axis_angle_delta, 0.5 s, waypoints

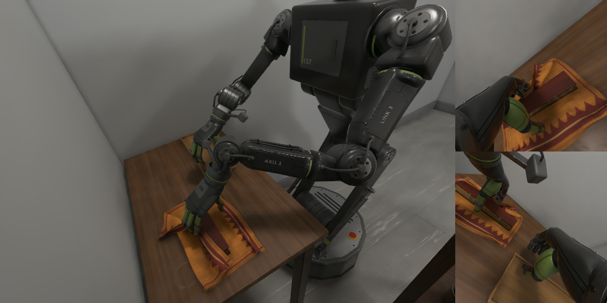R 503 -80 86, 14 2 -99, 98 11 14, 34, tips 15 22 124, 21 71 125, 4 71 125, -13 72 121, -27 74 109. L 598 108 45, -5 0 -100, -100 -4 5, 79, tips 15 0 125, 21 -95 126, 4 -94 126, -12 -94 122, -28 -95 107. Base. Camera 652 504 549, -29 -75 -60, -88 45 -14

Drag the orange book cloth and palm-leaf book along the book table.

right position: 1.5 0.9 -0.2; rotation: -0.02 0.06 1.00 15.7; gripper: 4.2; thumb: 0.0 -0.4 0.0; index: 0.0 0.4 0.0; middle: 0.0 0.4 0.0; ring: 0.0 0.3 0.0; little: 0.0 0.3 0.0
left position: -1.5 0.0 -0.3; rotation: 0.04 -1.00 -0.01 2.2; gripper: 9.6; thumb: 0.0 1.2 -0.1; index: 0.0 -1.1 -0.1; middle: 0.0 -1.2 0.0; ring: 0.0 -1.3 -0.1; little: -0.1 -1.0 -0.5
